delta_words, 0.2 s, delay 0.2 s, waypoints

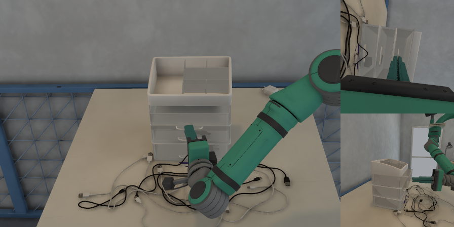R 12 751 1053, -13 2 99, 0 -100 2, 3. Camera 905, -3 55 84, 100 5 0

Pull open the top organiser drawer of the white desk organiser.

R left 1 down 1 near 10 tipnear 1 close 2
